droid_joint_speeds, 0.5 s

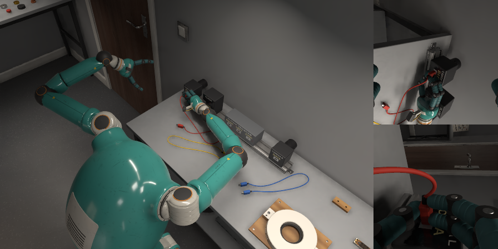R joints 105 21 -79 70 -34 5 112, 579 289 74, 23 95 -19, 1 19 98, 5, tips 0 -23 147, 12 -1 139, -12 -1 139. L joints 135 141 -94 125 -70 54 13, 437 441 192, 72 -25 -65, 69 13 71, 126, tips 0 75 145, 12 -74 147, -12 -74 147. Torso joints 382. Base. Camera -222 -583 1165, 45 49 -75, 73 -68 0

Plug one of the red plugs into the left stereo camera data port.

[0.01, 0.00, -0.01, 0.02, 0.00, -0.02, 0.01, 0.73, 0.000, -0.050, 0.013, 0.000, 0.090, 0.036, 0.000, 0.097, 0.032, 0.00, 0.00, 0.00, 0.00, 0.00, 0.00, 0.00, 0.00, 0.000, 0.000, 0.000, 0.000, 0.000, 0.000, 0.000, 0.000, 0.000, 0.000, 0.000, 0.000, 0.000]
